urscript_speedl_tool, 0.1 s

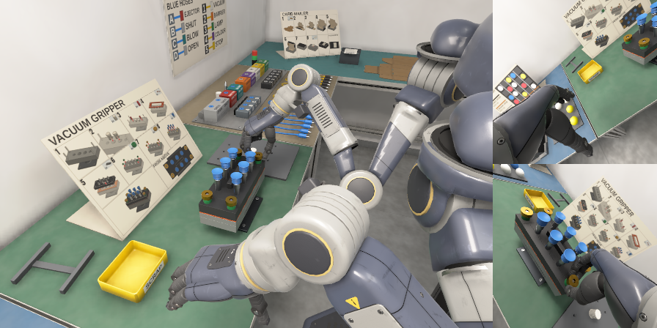R 35 476 725, 1 100 0, -100 1 -10, 18, tips 16 29 125, 24 62 125, 6 63 125, -10 41 59, -21 40 54. L -30 411 248, 0 100 0, 92 0 -40, 96, tips 15 12 123, 21 -106 124, 4 -106 125, -13 -107 122, -28 -104 102. Base. Camera 1411, 0 57 82, 100 0 0

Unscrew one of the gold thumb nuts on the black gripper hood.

speedl(in_tool([0.000, 0.000, 0.000, -0.02, 0.02, -0.07]), a=5) # right
rq_move(245) # right
set_thumb([0.000, 0.000, 0.000]) # right
set_index([0.000, 0.000, 0.000]) # right
set_middle([0.000, 0.000, 0.000]) # right
set_ring([0.000, 0.000, 0.000]) # right
set_little([0.000, 0.000, 0.000]) # right
speedl(in_tool([0.000, 0.000, 0.000, 0.00, 0.00, 0.00]), a=5) # left
rq_move(0) # left
set_thumb([0.000, 0.000, 0.000]) # left
set_index([0.000, 0.000, 0.000]) # left
set_middle([0.000, 0.000, 0.000]) # left
set_ring([0.000, 0.000, 0.000]) # left
set_little([0.000, 0.000, 0.000]) # left
set_base([0.000, 0.000, 0.00])
